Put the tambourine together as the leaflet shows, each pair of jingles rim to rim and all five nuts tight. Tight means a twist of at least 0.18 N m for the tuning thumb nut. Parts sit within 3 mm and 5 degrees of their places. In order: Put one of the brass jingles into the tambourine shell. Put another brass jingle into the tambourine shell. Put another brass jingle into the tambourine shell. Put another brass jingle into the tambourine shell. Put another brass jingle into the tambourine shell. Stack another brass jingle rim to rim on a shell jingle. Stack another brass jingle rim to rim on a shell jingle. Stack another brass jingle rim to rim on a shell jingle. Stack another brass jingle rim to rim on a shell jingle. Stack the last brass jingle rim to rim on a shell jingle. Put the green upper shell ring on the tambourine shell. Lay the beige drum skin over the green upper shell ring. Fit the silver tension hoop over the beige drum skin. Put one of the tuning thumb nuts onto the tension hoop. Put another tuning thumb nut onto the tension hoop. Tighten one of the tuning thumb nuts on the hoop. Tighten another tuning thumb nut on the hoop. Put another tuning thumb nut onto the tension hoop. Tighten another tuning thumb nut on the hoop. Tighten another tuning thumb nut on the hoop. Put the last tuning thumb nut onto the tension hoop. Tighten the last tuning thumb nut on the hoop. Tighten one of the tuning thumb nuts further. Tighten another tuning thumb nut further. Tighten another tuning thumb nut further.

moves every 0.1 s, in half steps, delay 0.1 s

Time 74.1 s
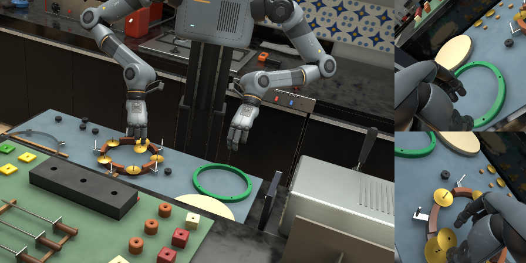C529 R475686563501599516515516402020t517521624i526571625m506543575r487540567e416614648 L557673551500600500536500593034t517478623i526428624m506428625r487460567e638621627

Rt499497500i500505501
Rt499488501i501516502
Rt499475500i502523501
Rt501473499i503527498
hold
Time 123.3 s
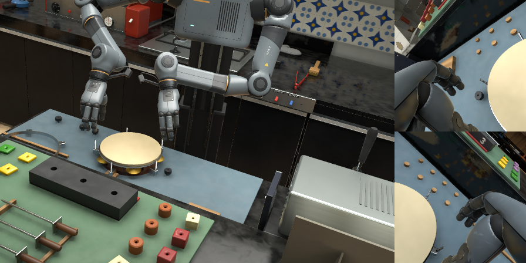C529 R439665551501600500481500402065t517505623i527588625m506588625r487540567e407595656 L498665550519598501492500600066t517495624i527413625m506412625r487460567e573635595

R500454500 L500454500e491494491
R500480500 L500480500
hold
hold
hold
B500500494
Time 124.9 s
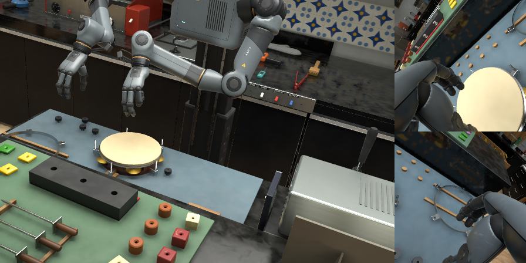C529 R408659592501600500447501415065t517506623i527588625m506588625r487540567e417590705 L463659569519598494528500596065t517495624i527413625m506412625r487460567e546634583

B500500427
L501500498 B499500432
R501500498 B499500439
B500500448
B500500458
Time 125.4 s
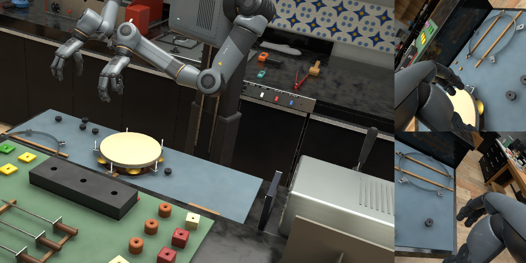C529 R397659623501600499428500431065t517506623i527588625m506588625r487540567e430590728 L445659588517598490550500586065t517495624i527413625m506412625r487460567e531634582

R502500496 B499500469
R500500496 L502500496 B499500481
B500500492
R502500496 L502500496
hold
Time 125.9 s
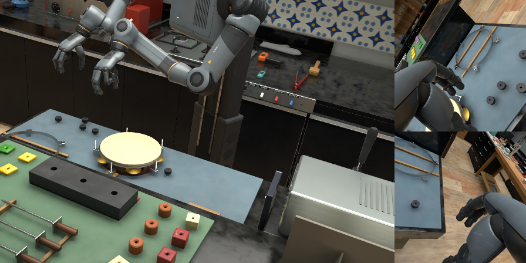C529 R394659637501600499421500439065t517506623i527588625m506588625r487540567e439590738 L439659597516598488559501581065t517495624i527413625m506412625r487460567e524634582

L501500498
hold
hold
hold
R500510500e500510500 L500510500e500510500
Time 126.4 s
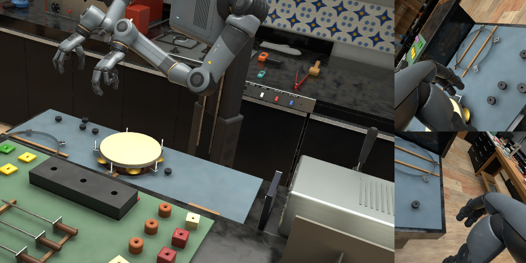C529 R394659637501600499421500438065t517506623i527588625m506588625r487540567e438590737 L439659597516598488559500581065t517495624i527413625m506412625r487460567e524634582

R501526498e500526500 L501526498e500526500
R501540498e500540500 L501540498e500538500
R500548500e503546499 L500548500e502542501
R499550502e503548499 L500550500e502542501
R500544500e500544500 L500544500e500542500
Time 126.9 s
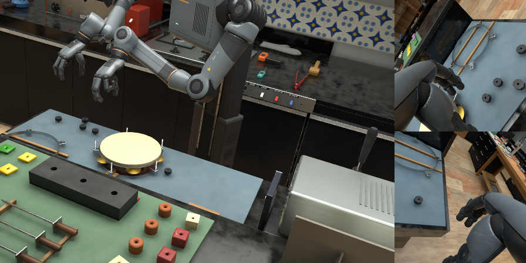C529 R395669637501600499421501438065t517506623i527588625m506588625r487540567e439601737 L439669597516598488559500581065t517495624i527413625m506412625r487460567e524644582

R500538500e500540500 L500538500e500542500
R500528500e497532501 L500528500e496540500
L500514500e496524498
R500502500 L500502500
hold
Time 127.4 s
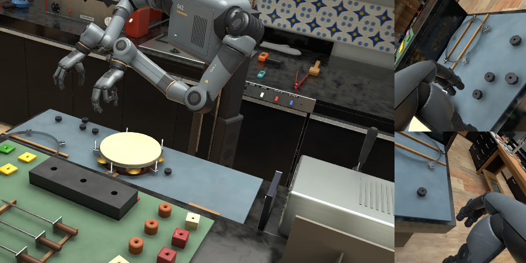C529 R394676637501600499421500438065t517506623i527588625m506588625r487540567e438607737 L439676597516598488559500581065t517495624i527413625m506412625r487460567e524652582

hold
hold
R490500478t500503500i500498500m500498500 L492500479t500498500m500502500
R478502455500498500500t500502500i500499500m500499500 L482500457501498503500t500495500i500502499m500504500
R469502433t500506500i500498500m500497500r500500498 L471502437503498503500m500504500
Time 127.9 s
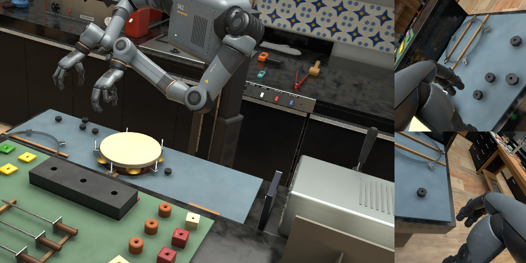C529 R393676634501600499421500438063t517507623i527587625m506587625r487540567e436611734 L438676594515598488559501581064t517494624i527413625m506413625r487460567e524651580

R461502417500498500500t500503500i500496500m500497500r500500501 L464502418504498506500i500503500
R456500408499496502500t500504500i500498500r500500499 L460502409504498506500t500494500m500503500r500500499
R456500403501496503500t499500500i500498500m500498500r500500501 L459500407504496506500t500499500i500502500m500501500r500500499
R456500403 L460498408504496506500r500501500e490478463
R455500405499498502500 L461500406503498508500t500502500m500499500r500500501e488470449
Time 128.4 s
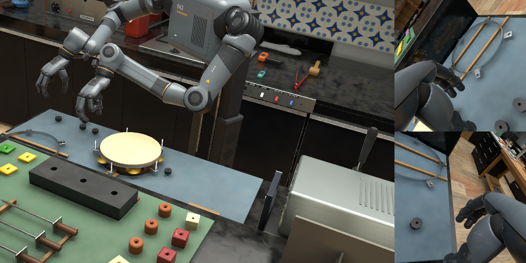C529 R383676613501600500423501436056t517511624i527584625m506584625r487540566e427623716 L428676573512599492557500582054t517487624i527417625m506418625r487460566e522648574

R455500405499496502500 L459502407503498508500e486456434
R455500405499496502500 L459500405504496506500e481452439
R453500404 L458498404504496506500e481460459
R453502404499498502500 L459500407503498508500e480468476
R452504406499496502500 L459504407503498508500e478470486
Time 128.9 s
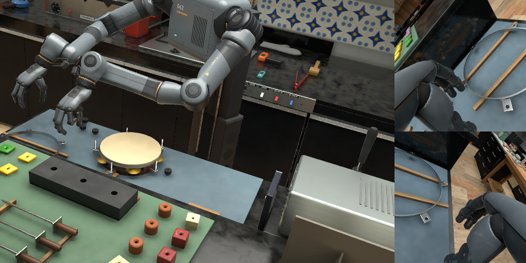C529 R371677586501600500425501434056t516510624i527583625m506583625r487540567e419627688 L417677547507600496554500584056t517489624i527417625m506417625r487460567e517637560

R455510410 L461512410503498508500e474468490
R462528424498498504500 L468532429504498506500e474476499
R470546440 L478550446502498505500
R481550465 L486550467500498504500
R488538484497500501500 L491538485500498504500
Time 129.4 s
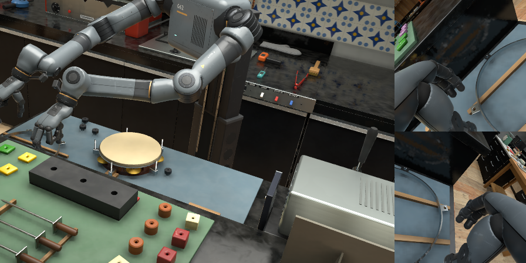C529 R359684562500600501427501432056t516510624i527583625m506583625r487540567e421624656 L407685524501600499552500585056t517489624i527417625m506417625r487460567e509630560

R495522498 L497520497
R499508502 L499506502
R501502503499500502500 L501502503
hold
R500504500 L500504500
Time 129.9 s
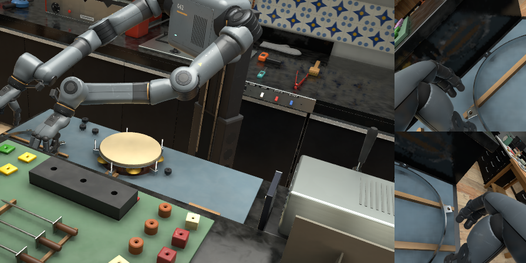C529 R358688561500600500427500432056t516510624i527583625m506583625r487540567e423625654 L406689524500600499552501586056t517489624i527417625m506417625r487460567e508630561

R502514501499500502500 L503516499500502500500
R504524500 L503530499497502501500
R506530501 L502534501497502501500
R505528498 L499530502
R503520497 L497520503
